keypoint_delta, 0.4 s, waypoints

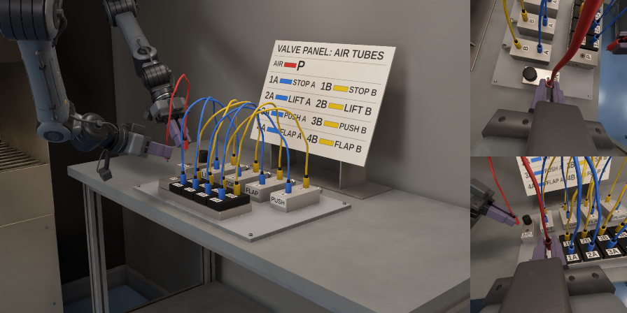R -177 346 1384, 72 36 59, 64 0 -77, 13. L -147 363 1559, 39 80 -46, -77 0 -64, 14. Base. Camera 472, 0 25 97, 100 1 0

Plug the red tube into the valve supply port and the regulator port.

R502504502508500490492500510 L502502498510500509490500491 B500500500
